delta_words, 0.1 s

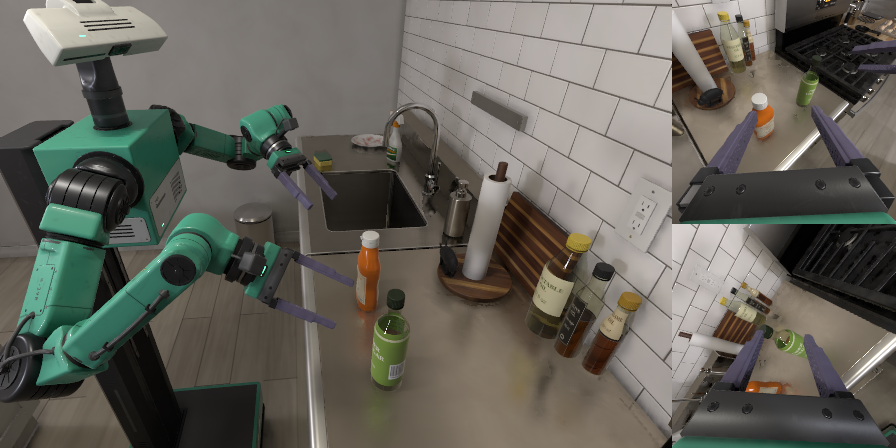R 3 408 433, 87 49 -1, -41 71 -57, 59. L -34 382 732, 65 52 -55, -56 -15 -81, 80. Camera 1563, 0 52 85, 100 -1 0

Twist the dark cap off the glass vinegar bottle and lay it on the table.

R right 25 down 5 away 11 tipaway 17 cw 12 tipleft 12 close 3 L right 13 down 29 near 53 tipaway 2 cw 3 tipright 3
